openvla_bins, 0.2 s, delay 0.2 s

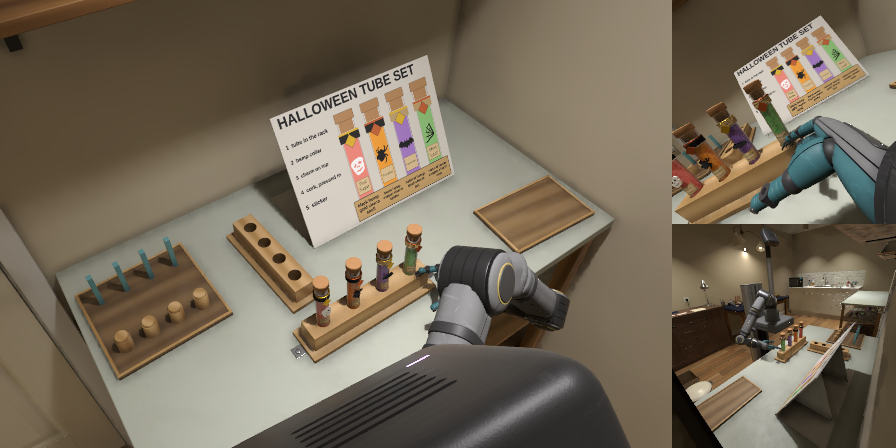R 181 123 1085, -96 28 8, -14 -69 71, 55, tips 12 -7 104, 12 85 105, 5 37 62. Base. Camera 960, 0 -67 -74

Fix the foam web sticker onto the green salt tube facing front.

128 128 128 128 128 128 173 128 128 128 128 127 128 128 128 128 128 128 128
